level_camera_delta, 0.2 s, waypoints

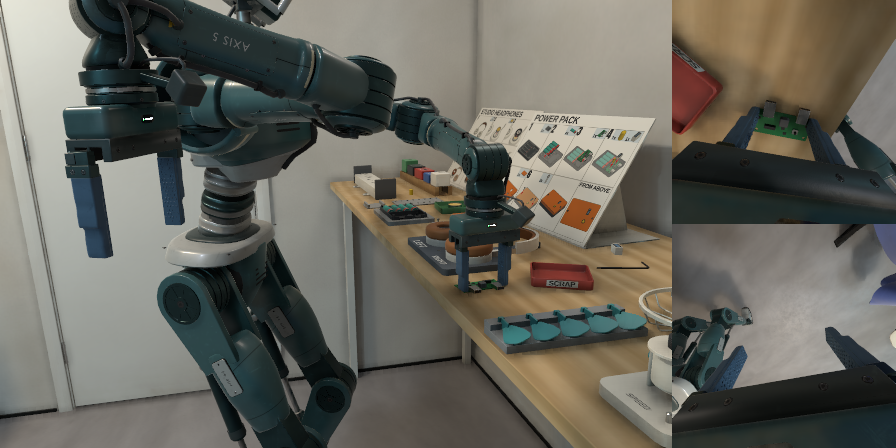R -202 124 515, 0 100 0, -27 0 -96, 110. L 244 335 879, 1 100 0, -96 1 -26, 67. Base. Camera 1200, -1 24 97, 100 4 0

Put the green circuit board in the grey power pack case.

L500500500500500500462 B500500500
